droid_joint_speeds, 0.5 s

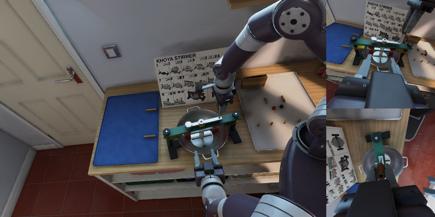R joints 28 10 37 106 0 27 126, 344 -343 256, 0 0 -100, -44 90 0, 27. L joints -26 12 83 71 -50 -58 11, 381 -131 228, 29 -87 -40, -95 -32 0, 51. Torso joints 906. Base. Camera 339 147 937, 29 -52 -80, -95 -26 -18

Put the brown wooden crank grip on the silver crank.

[-0.01, 0.03, 0.02, -0.01, 0.00, -0.04, 0.01, 1.00, 0.00, 0.00, 0.00, 0.00, 0.00, 0.00, 0.00, 0.46, 0.000, 0.000, 0.000, 0.000]
